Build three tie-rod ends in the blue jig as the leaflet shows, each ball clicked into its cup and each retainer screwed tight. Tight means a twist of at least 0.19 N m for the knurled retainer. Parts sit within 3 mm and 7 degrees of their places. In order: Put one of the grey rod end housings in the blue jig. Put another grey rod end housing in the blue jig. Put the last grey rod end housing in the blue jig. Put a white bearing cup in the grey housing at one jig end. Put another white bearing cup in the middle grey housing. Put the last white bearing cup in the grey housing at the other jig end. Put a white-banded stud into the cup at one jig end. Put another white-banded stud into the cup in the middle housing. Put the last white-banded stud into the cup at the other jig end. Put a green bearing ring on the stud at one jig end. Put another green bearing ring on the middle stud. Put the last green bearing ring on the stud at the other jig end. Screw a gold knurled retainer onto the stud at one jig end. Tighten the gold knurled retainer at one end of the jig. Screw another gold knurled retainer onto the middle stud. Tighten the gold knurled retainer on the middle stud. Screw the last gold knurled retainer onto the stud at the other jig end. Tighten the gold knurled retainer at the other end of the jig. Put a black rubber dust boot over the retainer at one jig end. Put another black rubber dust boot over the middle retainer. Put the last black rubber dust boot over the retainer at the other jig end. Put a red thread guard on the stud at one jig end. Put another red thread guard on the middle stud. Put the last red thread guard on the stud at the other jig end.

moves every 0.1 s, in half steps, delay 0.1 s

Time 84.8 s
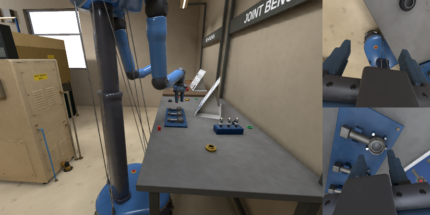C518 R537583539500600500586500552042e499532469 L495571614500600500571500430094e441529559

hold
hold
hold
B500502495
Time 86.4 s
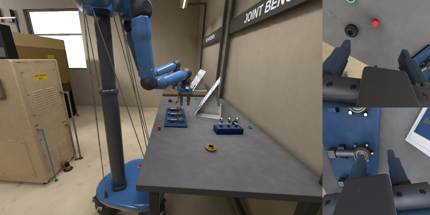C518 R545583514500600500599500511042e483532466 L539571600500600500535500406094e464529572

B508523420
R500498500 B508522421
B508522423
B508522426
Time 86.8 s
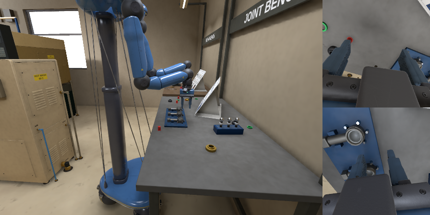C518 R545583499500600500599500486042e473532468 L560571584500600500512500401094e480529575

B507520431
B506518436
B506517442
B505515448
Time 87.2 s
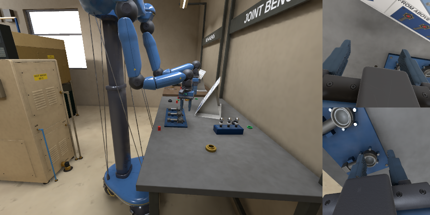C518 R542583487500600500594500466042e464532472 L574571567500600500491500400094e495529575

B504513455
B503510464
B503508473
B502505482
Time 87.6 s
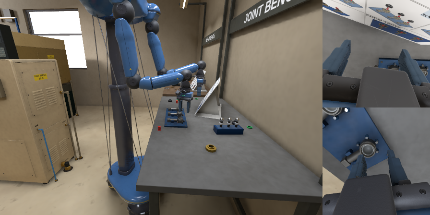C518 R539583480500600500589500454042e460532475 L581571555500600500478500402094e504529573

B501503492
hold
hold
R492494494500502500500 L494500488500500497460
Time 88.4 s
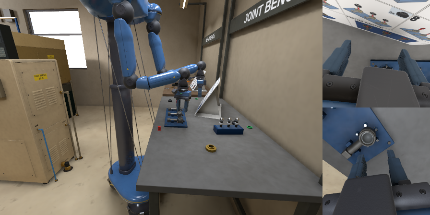C518 R533579473500600500585500447042e455532475 L579572544505600501475502403085e504530571

R454462455500516500500 L470504408499504482460
R466472466500512500500 L468506407498506483473
R479484479499508502500 L469506406498506483500
R492494491 L475506405495506484500
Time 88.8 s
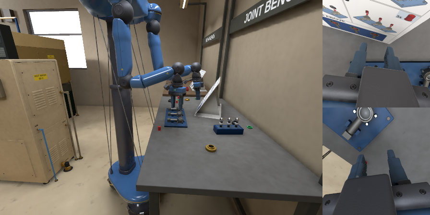C518 R524571465501600501578500438042e448532476 L572573523518598501472506404036e498531569

R498498499 L479506403495506484500
L490504401495508484500
L504504400493510482500
L519504401492510484500
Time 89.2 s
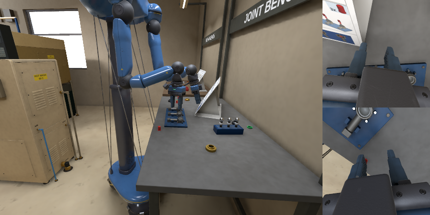C518 R524571464500600500578500437042e447532476 L569574502531595497468508406036e498530563

L530504402491510485500
L542502403489510484500
L545502406488512486500
L545504406488512486500
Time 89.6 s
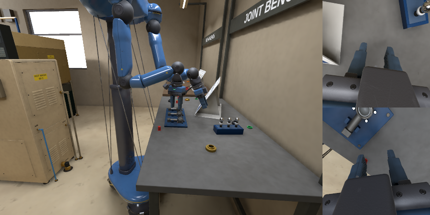C518 R524571464500600500578500437042e448532476 L576575480541590488461506408036e503526552

L543504405487514487500
L541502408487514487500
L539500417489512489500
L530500438490510493500
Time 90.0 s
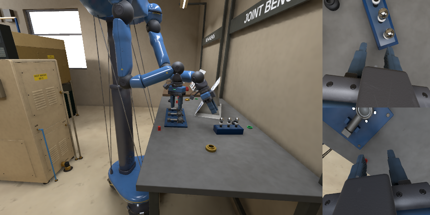C518 R524571464500600500578500437042e448532476 L585576459548585477453502412036e511520540

L521500460494508495500
L511500483
hold
hold
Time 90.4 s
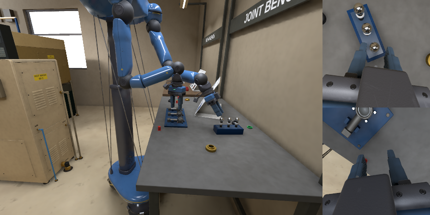C518 R524571464500600500578500437042e448532476 L588576451549582471449501414036e515515533

hold
hold
hold
R501500498
R500500497
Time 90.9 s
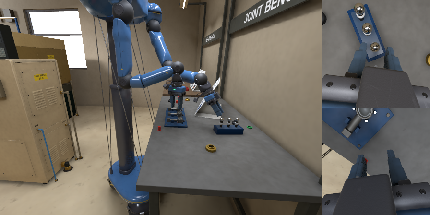C518 R524571464500600500578500437042e448532476 L588576451549582471449500414036e515515533

hold
L500498500
hold
hold
L507510498
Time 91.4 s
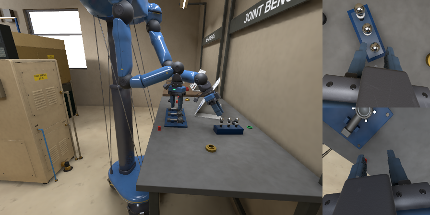C518 R524571464500600500578500437042e448532476 L588576451549582471449500414036e515515533

L514522495
L516536492
L517542491
L514536495
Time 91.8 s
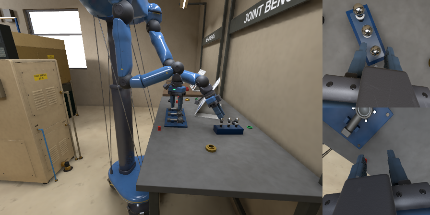C518 R524571464500600500578500437042e448532476 L591581450549582471449501414036e518511530

L508526496497500500464
L501514498
L500504500500500500500
hold
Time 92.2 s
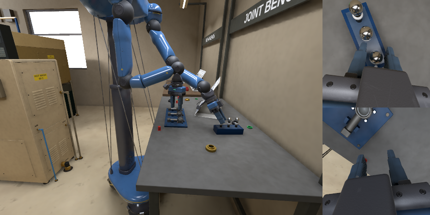C518 R524571464500600500578500437042e448532476 L593587449549582470449500414036e521506526

hold
hold
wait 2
R502498504504510501486 L500484500
R504496508513522503500 L500466500
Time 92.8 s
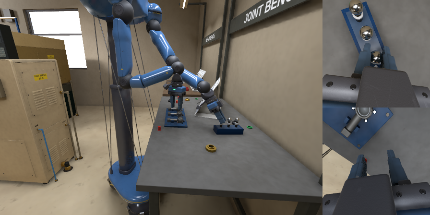C518 R524571464500600500578500437042e448532476 L593588449549582471449500414023e522506526

R506496512523536503500 L496440505
R508494516529548502500 L491422511498500503500
R510492520532554504500 L472436529489500521500
R510492520534556508500 L453460545478502539500
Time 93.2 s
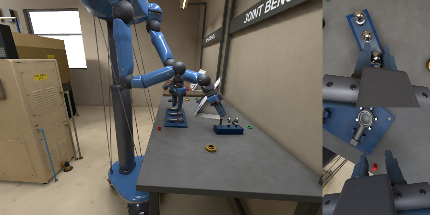C518 R525570466500599516559513420028e450532476 L592576450548582470449499414023e518512532

R510492520536556512500 L440478558467504546500
R511490521536556515500 L434484563461502548500
R513490520537556518500 L432486566456500544500
R511490519537556521500 L434484566452498539500
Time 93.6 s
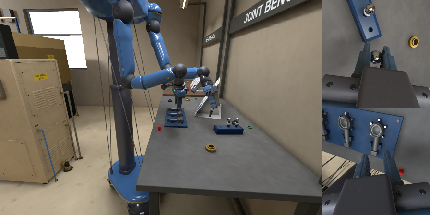C518 R528569471504591541518540410028e452532475 L580569462521584450454464419023e512523549

R509490517539554525500 L436484564449494537500
R508490516541550529500 L437480562447490532500
R509488515540546533500 L441478563444486527500
R511488516540542536500 L446478564444482523500
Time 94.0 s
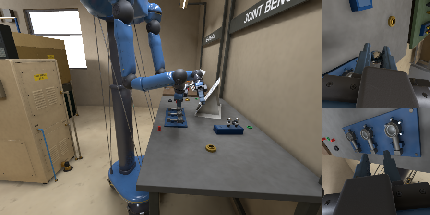C518 R530566475509576564473564428028e454532473 L565565476503563423472426439023e498530568

R509488517542538540500 L450480565444478520500
R508488516543536543500 L453478565444474517500
R509488515541532545500 L457478563447470512500
R510486513541530545500 L459482559453470509500
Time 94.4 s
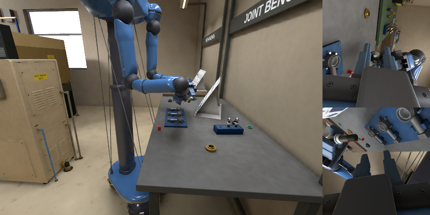C518 R532564478511556582436567463028e457532471 L554560490510527404492404472023e477532581

R510486513543530543500 L472488546464474508500
R511488511543530543500 L484494531478482506500
R513488510543528543500 L493498515489492501500
R514486511543528543500
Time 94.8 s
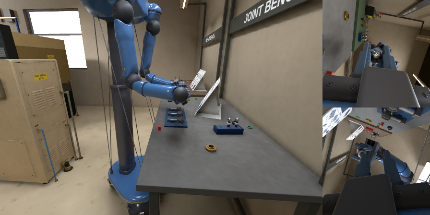C518 R535561481517531593411546500028e459531470 L547557500527502404500400498023e463529587

R514486511544524541500 L500500500499500502500
R511488509543522539500
R508490506534516528500
R504494505521510519500
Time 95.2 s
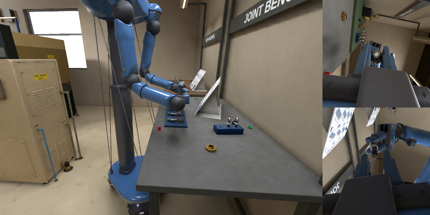C518 R538558483528507596405511528028e458532470 L547557501528500404500400500023e462529588

hold
R500498500503502502500
hold
hold
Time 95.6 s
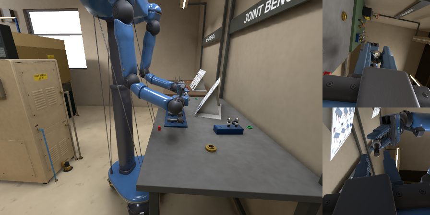C518 R538557484533500595405500533028e457532471 L547557501528500404500400500023e462529588

R504500511498498499500
R507500523
R510498533497498500500
R512498537
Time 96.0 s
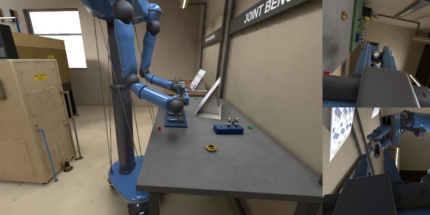C518 R539557486532500595405500532028e457532471 L547557501528500404500400500023e462529588

R510500533
R507502523500500500472
R503500512
hold
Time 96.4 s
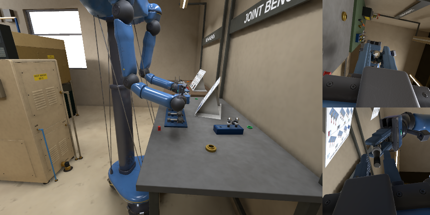C518 R542557493531501595405500531028e456532473 L547557501528500404500400500023e462529588

R500500500
R500500500
hold
hold
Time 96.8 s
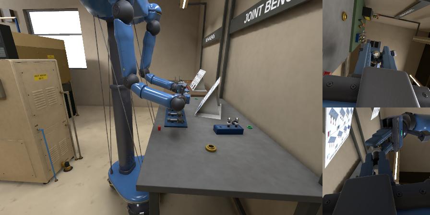C518 R542557494531501595405500531012e456532473 L547557501528500404500400500023e462529588

hold
hold
L500498500500500500515
hold
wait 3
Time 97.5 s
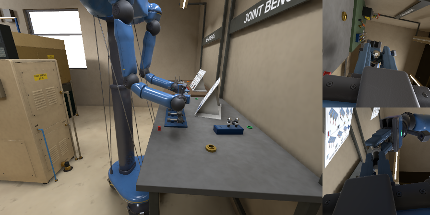C518 R542557494531501595405500531011e456532473 L547557501528500404500400500029e462529587

hold
R498500493 L495500509
R492500481 L492500524
R487506475492494501500 L487492533506508495500
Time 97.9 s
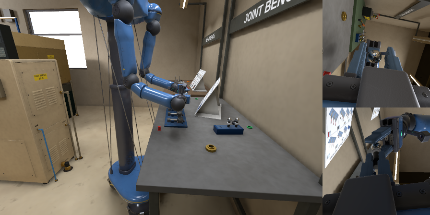C518 R542557493531501595405500531011e456532473 L547557502528500404500400500038e462528587

R485514481475484503500 L486482532518520486500
R485520486460476507500 L490486533530530480500
R489522491451472508500 L499498537541536479500
R489522494448470505500 L509512550550538481500
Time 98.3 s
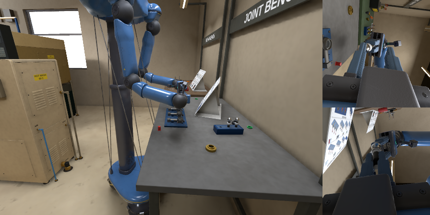C518 R538560489521519596402502521011e458532471 L544555509515511402490401488038e459528583

R489522494445470503500 L519524570556534483500
R490522493444474500500 L525532582561530484500
R489522491444478497500 L523532581563524488500
R490522490444480494500 L523530578566516490500
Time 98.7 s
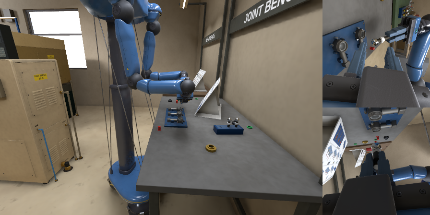C518 R536566487500558582400503498011e462531470 L547559523495549413471416455038e470531578

R490522490442480493500 L523528576567510491500
R491522488442480493500 L524526577569502493500
R493520487442480493500 L526526578569496495500
R495518486443482492500 L527524576568488497500
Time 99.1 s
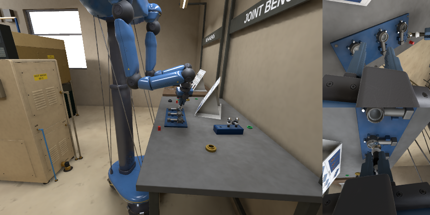C518 R534571485493588547402503480011e461531473 L552566540494585447462449423038e478532578

R498518486445486490500 L528520575564482496500
R499514489454490487500 L521514564554480496500
R498506493469494488500 L514508544538484497500
R498502496482498494500 L507504523522490497500
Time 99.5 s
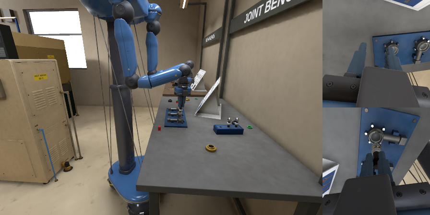C518 R534575482498600508405500469011e457532476 L558570556499599490472490404038e482532578

L503502510
hold
hold
R500510500
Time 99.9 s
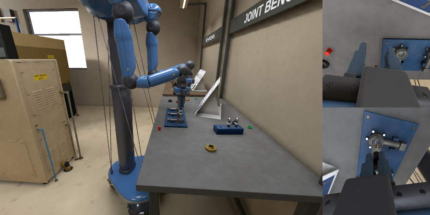C518 R533575481500600500405500468011e455532476 L558571559500600500476500403038e483532578

R500522500
R499530502
R497532500
R500530500
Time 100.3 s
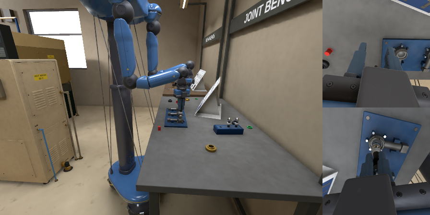C518 R534580481500600500405500468011e454532476 L559571559500600500476500403038e483532578

R500524500
R499518502
R499516502
hold
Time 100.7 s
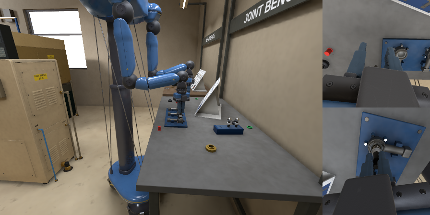C518 R533585481500600500405500468011e454532476 L558571559500600500476500403038e483532578

hold
R500506500
R498496499
R500488500
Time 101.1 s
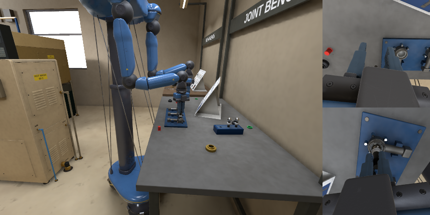C518 R533585481500600500405500468011e454532476 L558571560500600500476500403038e483532578

R500484500
R499488502
hold
hold
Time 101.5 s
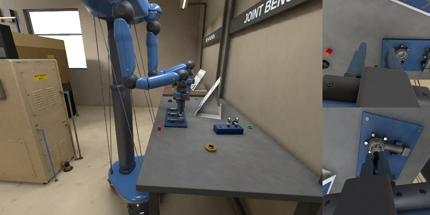C518 R534583481500600500405500468011e454532476 L559571559500600500476500403038e483532578

hold
R500504500
R500508500
R500508500
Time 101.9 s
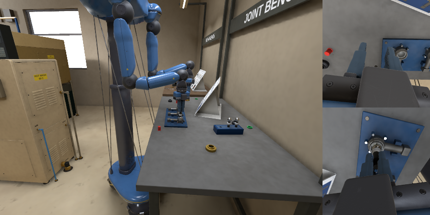C518 R533583481500600500405500468011e454532476 L559571559500600500476500403038e483532578

R500506500500500500517
R500504500
hold
hold
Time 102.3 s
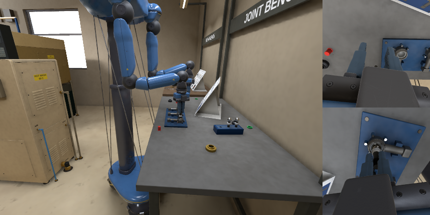C518 R533585481500600500405500468014e454532476 L558571559500600500476500403038e483532578

hold
hold
R498496499
R497482500
R500462500
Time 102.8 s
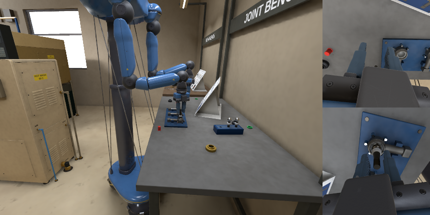C518 R533584481500600500405500468028e454532476 L559571559500600500476500403038e483532578

R500432500
R506410499500498500500
R525414491499492492500
R542432482499486484508
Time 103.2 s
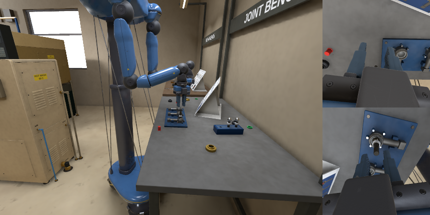C518 R534571481501600500406501467028e456532476 L558571559500600500476500403038e483532578

R554464476499476492500
R562492472498468499500
R571510467497464498500
R578518464496464492500
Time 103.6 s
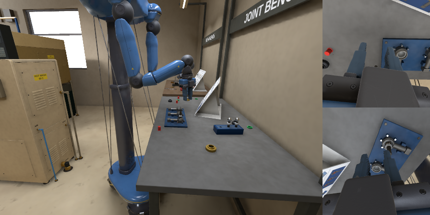C518 R545562476507600500413507451036e466531476 L558571560500600500476500403038e483532578

R580520465494464488500
R578520464493464487500
R578520464493466487500
R578520464493466487500
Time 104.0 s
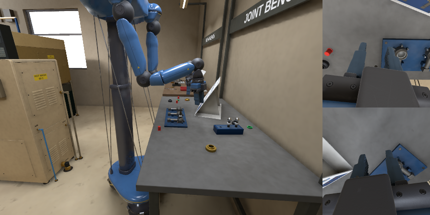C518 R563566469514599500430510429036e477528474 L559571559500600500476500403038e483532578

R578520464490464487500
R581520464489464489500
R580520465489466489500
R578518464487466487500
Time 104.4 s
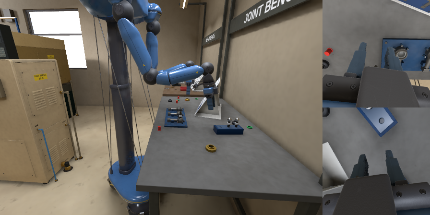C518 R580571460523597498453509412036e488524471 L558571559500600500476500403038e483532578

R575518465487468487500
R571516467486470489500
R554512476489476491500
R537508485492484494500
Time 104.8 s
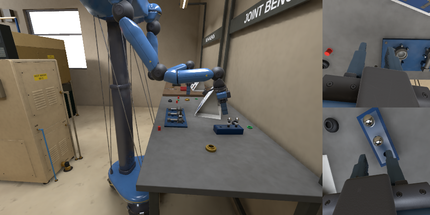C518 R597575453531595495477503403036e500517468 L559571559500600500476500403038e483532578

R518504493
hold
hold
hold
